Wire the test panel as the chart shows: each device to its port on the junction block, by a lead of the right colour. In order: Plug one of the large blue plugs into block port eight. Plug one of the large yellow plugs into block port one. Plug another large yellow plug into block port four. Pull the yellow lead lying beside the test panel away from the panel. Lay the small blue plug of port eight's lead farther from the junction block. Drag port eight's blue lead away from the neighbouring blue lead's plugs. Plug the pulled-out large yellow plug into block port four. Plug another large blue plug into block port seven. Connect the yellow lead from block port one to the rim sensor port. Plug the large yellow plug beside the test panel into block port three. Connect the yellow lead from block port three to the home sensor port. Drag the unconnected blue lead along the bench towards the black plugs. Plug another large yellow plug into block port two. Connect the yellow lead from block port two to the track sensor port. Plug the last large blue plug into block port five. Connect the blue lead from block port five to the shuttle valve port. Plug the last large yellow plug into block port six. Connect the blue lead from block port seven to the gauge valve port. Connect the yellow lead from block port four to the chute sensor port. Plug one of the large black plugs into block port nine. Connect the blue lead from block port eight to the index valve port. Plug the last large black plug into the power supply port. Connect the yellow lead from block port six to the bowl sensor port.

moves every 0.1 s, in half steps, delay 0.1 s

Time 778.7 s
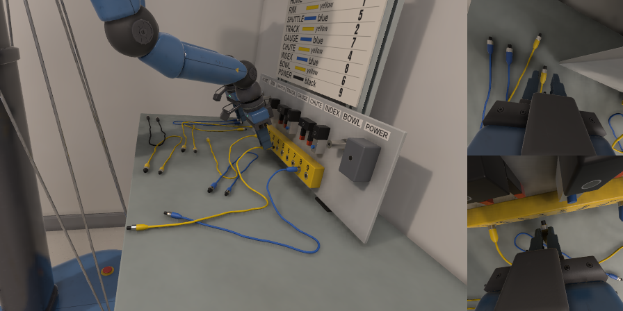C522 R534572461543589512526500403013e450499403 L517575546537591520548500412027e427499499

R502500500
R504502501
R509502502
R513502503
R515502503
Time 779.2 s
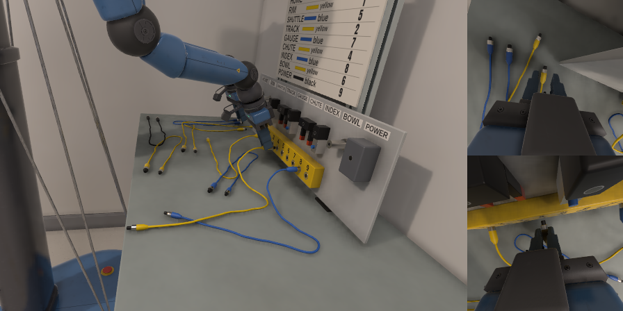C522 R535572461543589512526500403013e452499403 L517575546537591520548500412027e427499499

R513502503
R511502504
R511502502
hold
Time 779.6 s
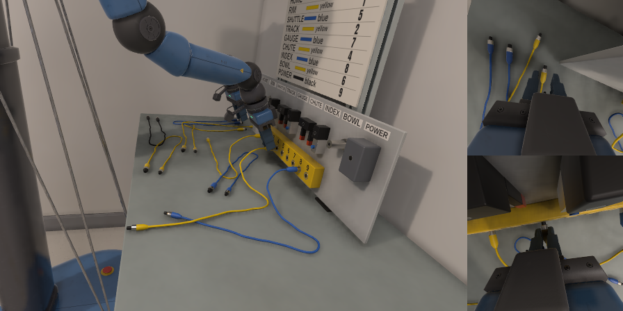C522 R537573462543590512526500403013e454498405 L517574546537591520548500412027e427499499

hold
R509502502500502498500
hold
hold
